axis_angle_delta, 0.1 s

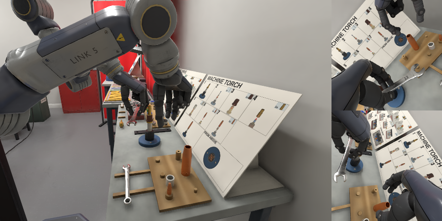R 526 -238 183, -1 0 -100, 62 79 0, 47, tips 15 16 125, 24 78 126, 6 78 126, -10 40 66, -22 39 59. L 455 -86 151, 5 3 -100, -97 22 -4, 9, tips 15 -34 125, 24 -59 125, 6 -58 126, -11 -43 56, -22 -42 51. Base. Camera 432 -605 328, 23 92 -32, 97 -23 4

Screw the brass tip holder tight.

right position: 0.0 0.0 0.0; gripper: 4.7; thumb: 0.0 0.0 0.0; index: 0.0 0.0 0.0; middle: 0.0 0.0 0.0; ring: 0.0 0.0 0.0; little: 0.0 0.0 0.0
left position: 0.2 1.2 2.4; rotation: -0.07 0.06 -1.00 2.5; gripper: 0.0; thumb: 0.0 -1.1 -0.3; index: -0.1 0.4 -0.1; middle: 0.0 0.5 -0.2; ring: 0.0 0.0 0.0; little: 0.0 0.0 0.0
base: 0.0 0.0 0.0
